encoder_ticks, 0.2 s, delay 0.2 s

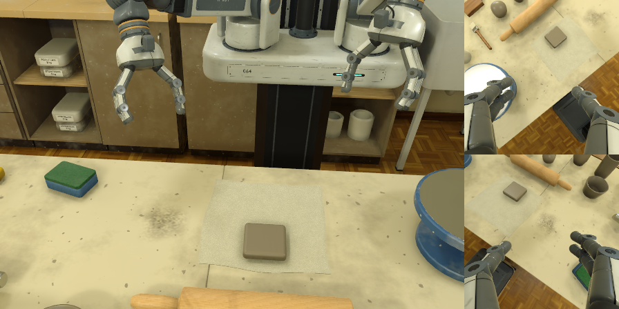R joints 33 104 19 32 -83 22, 543 -336 183, 55 27 -79, 57 -81 12, 94, tips 0 -58 146, 12 53 147, -12 53 147. L joints -5 116 56 9 -94 55, 564 81 255, 35 -20 -91, -67 -74 -10, 94, tips 0 58 146, 12 -53 147, -12 -53 147. Torso joints 621. Camera 1250 -124 606, -80 -6 -59, -8 100 0
2422,3231,19,2411,1099,2296,94,0,-58,146,12,53,147,-12,53,147,1987,3366,56,2155,982,2669,94,0,58,146,12,-53,147,-12,-53,147,621

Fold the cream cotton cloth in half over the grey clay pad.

2365,3231,19,2346,1078,2232,67,0,-46,146,12,34,147,-12,34,147,1952,3340,52,2124,995,2586,68,0,47,146,12,-35,147,-12,-35,147,621
